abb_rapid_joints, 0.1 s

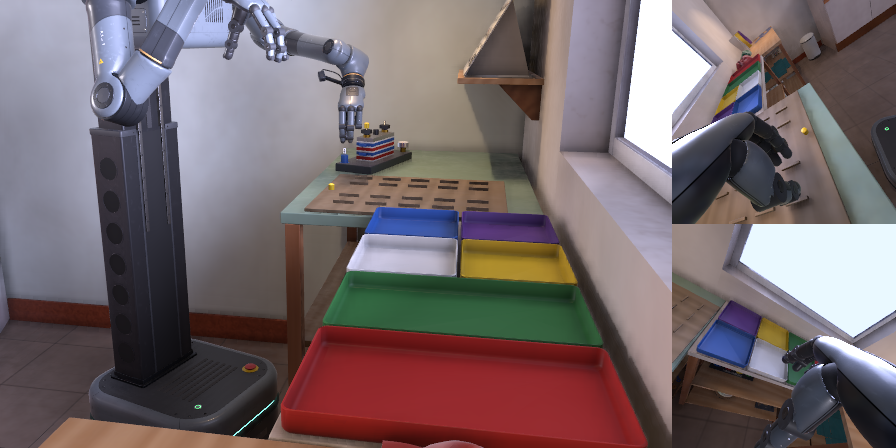R joints 11 18 -3 143 14 -115 20, 453 -247 1161, 0 0 -100, 100 0 0, 96, tips 17 -13 122, 29 106 123, 6 107 125, -18 107 121. L joints -25 62 -3 128 79 -56 -44, 368 293 929, -1 -1 -100, -47 88 0, 31, tips 17 -23 124, 26 -70 125, 6 -70 124, -13 -40 66. Torso joints 787. Base. Camera 1195 -1297 1198, -46 85 -28, 88 48 0
T_ROB_R: MoveAbsJ [11.3,18.1,-2.9,143.4,14.4,-115.0,19.8], vmax, fine, tool0;
T_ROB_R: g_MoveTo 96.0;
T_ROB_R: Set_thumb [16.8,-12.6,122.0];
T_ROB_R: Set_index [29.1,106.0,123.5];
T_ROB_R: Set_middle [5.6,106.9,124.6];
T_ROB_R: Set_ring [-18.0,106.8,121.1];
T_ROB_L: MoveAbsJ [-24.9,61.5,-2.7,127.8,78.6,-56.1,-44.0], vmax, fine, tool0;
T_ROB_L: g_MoveTo 30.5;
T_ROB_L: Set_thumb [16.9,-23.2,123.7];
T_ROB_L: Set_index [25.6,-70.2,125.0];
T_ROB_L: Set_middle [5.6,-70.2,124.3];
T_ROB_L: Set_ring [-13.1,-40.4,66.3];
Set_torso [786.5];
Set_base [0.0,0.0,0.0];

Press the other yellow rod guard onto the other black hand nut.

T_ROB_R: MoveAbsJ [11.2,18.0,-2.9,143.4,14.5,-115.0,19.8], vmax, fine, tool0;
T_ROB_L: MoveAbsJ [-18.5,57.8,-14.2,128.3,66.7,-53.8,-36.1], vmax, fine, tool0;
T_ROB_L: g_MoveTo 26.0;
T_ROB_L: Set_thumb [16.9,-25.2,123.7];
T_ROB_L: Set_index [25.6,-68.2,125.0];
T_ROB_L: Set_middle [5.6,-69.7,124.3];
T_ROB_L: Set_ring [-13.3,-40.4,66.0];
